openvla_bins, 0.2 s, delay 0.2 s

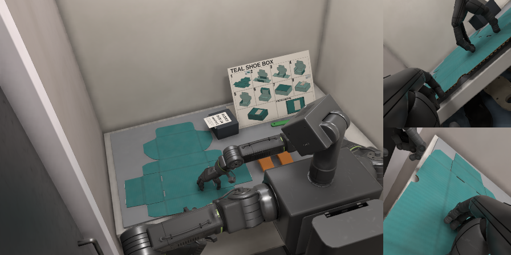R 78 253 1472, 9 74 67, -99 3 10, 51, tips 11 8 104, 17 72 105, 3 72 105, -10 72 102, -23 74 92. L -14 370 1388, -4 36 93, 27 90 -33, 26, tips 14 -13 91, 13 -66 91, 5 -37 63, -8 -34 55, -18 -33 50. Base. Camera 1203, -9 -74 -67

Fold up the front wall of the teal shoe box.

128 128 128 128 128 128 163 128 128 128 128 128 128 128 128 128 128 128 128 128 128 128 128 128 128 128 128 128 81 128 128 128 128 128 128 128 128 128 128 128 128 128 128 128 128 128 128
